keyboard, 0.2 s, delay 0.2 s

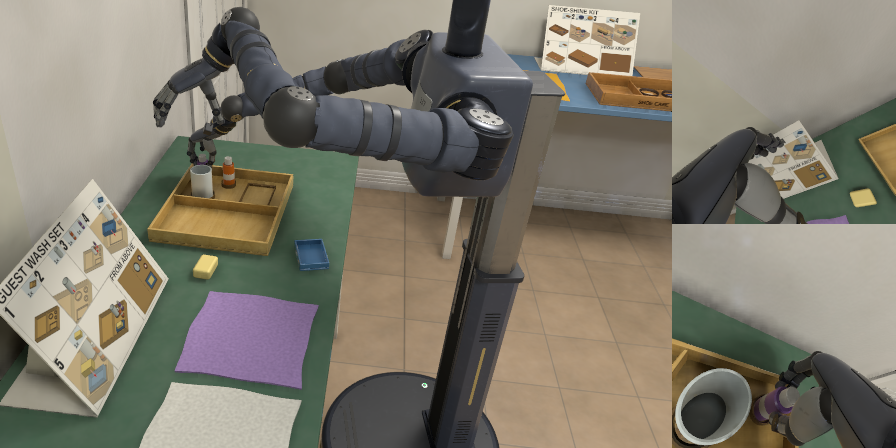R -341 901 1681, 0 100 1, -91 0 41, 26, tips 15 26 124, 24 67 125, 7 67 125, -10 43 56, -22 42 51. L -264 544 1209, 0 100 0, 100 0 9, 96, tips 15 12 123, 21 -106 124, 4 -106 125, -13 -107 122, -28 -104 102. Base. Camera 975, 4 54 84, 100 -6 0

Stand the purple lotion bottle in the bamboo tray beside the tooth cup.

R> x1 thumb -2 -14 3 index 1 8 2 middle 1 8 2
